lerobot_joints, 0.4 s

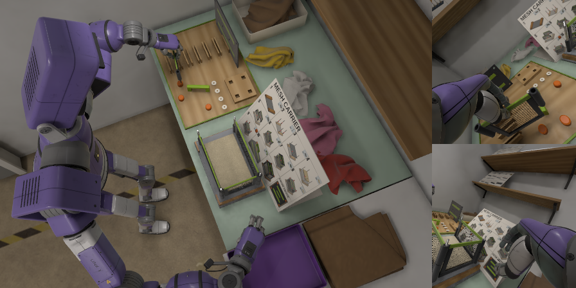R joints 43 52 -25 76 120 -58 -62, 516 -260 235, 14 53 -84, 60 63 50, 34, tips 15 23 124, 24 71 125, 6 71 125, -10 40 66. L joints -32 41 41 131 43 -59 14, 288 440 195, 6 8 -100, -98 -17 -7, 0, tips 15 -42 124, 25 -54 125, 7 -55 125, -10 -40 59. Torso joints 504. Base. Camera 454 -413 1414, -2 35 -94, 100 -8 -5
{"right_j1.pos": 42.8, "right_j2.pos": 52.0, "right_j3.pos": -24.6, "right_j4.pos": 76.3, "right_j5.pos": 120.4, "right_j6.pos": -58.4, "right_j7.pos": -62.1, "right_grip.pos": 35, "right_thumb_x.pos": 15.2, "right_thumb_y.pos": 22.6, "right_thumb_z.pos": 124.0, "right_index_x.pos": 23.6, "right_index_y.pos": 71.0, "right_index_z.pos": 125.3, "right_middle_x.pos": 6.1, "right_middle_y.pos": 71.4, "right_middle_z.pos": 125.3, "right_ring_x.pos": -10.1, "right_ring_y.pos": 40.3, "right_ring_z.pos": 65.9, "left_j1.pos": -32.1, "left_j2.pos": 41.0, "left_j3.pos": 41.4, "left_j4.pos": 130.6, "left_j5.pos": 42.8, "left_j6.pos": -58.6, "left_j7.pos": 14.0, "left_grip.pos": 0, "left_thumb_x.pos": 15.3, "left_thumb_y.pos": -41.6, "left_thumb_z.pos": 124.0, "left_index_x.pos": 25.0, "left_index_y.pos": -54.5, "left_index_z.pos": 125.4, "left_middle_x.pos": 6.5, "left_middle_y.pos": -55.1, "left_middle_z.pos": 125.0, "left_ring_x.pos": -9.8, "left_ring_y.pos": -40.5, "left_ring_z.pos": 58.6, "t1.pos": 504.5, "forward.pos": 0.0, "left.pos": 0.0, "turn_left.pos": 0.0}

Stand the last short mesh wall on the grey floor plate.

{"right_j1.pos": 42.8, "right_j2.pos": 52.0, "right_j3.pos": -24.6, "right_j4.pos": 76.3, "right_j5.pos": 120.5, "right_j6.pos": -58.4, "right_j7.pos": -62.1, "right_grip.pos": 35, "right_thumb_x.pos": 15.3, "right_thumb_y.pos": 21.7, "right_thumb_z.pos": 124.2, "right_index_x.pos": 23.7, "right_index_y.pos": 70.7, "right_index_z.pos": 125.3, "right_middle_x.pos": 6.3, "right_middle_y.pos": 70.9, "right_middle_z.pos": 125.3, "right_ring_x.pos": -10.1, "right_ring_y.pos": 40.0, "right_ring_z.pos": 66.2, "left_j1.pos": -19.3, "left_j2.pos": 47.9, "left_j3.pos": 24.9, "left_j4.pos": 138.4, "left_j5.pos": 32.2, "left_j6.pos": -66.2, "left_j7.pos": 22.2, "left_grip.pos": 0, "left_thumb_x.pos": 21.8, "left_thumb_y.pos": -82.9, "left_thumb_z.pos": 97.1, "left_index_x.pos": 18.3, "left_index_y.pos": -32.3, "left_index_z.pos": 113.8, "left_middle_x.pos": 4.6, "left_middle_y.pos": -34.7, "left_middle_z.pos": 112.2, "left_ring_x.pos": -9.8, "left_ring_y.pos": -41.9, "left_ring_z.pos": 56.8, "t1.pos": 504.5, "forward.pos": -0.2, "left.pos": 0.0, "turn_left.pos": 0.0}
